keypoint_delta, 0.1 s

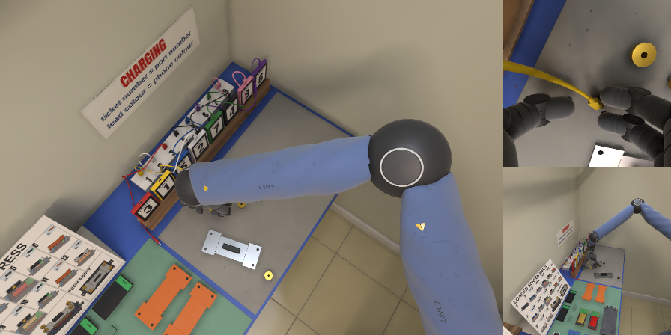R -132 1041 256, 0 100 0, 99 0 -14, 25, tips 0 -25 159, 15 23 160, -15 23 160. Base. Camera 1880, 1 94 35, 100 -1 0

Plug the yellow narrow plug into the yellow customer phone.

R501491497507501498499500508t500500500i500500500m500500500 B500500500
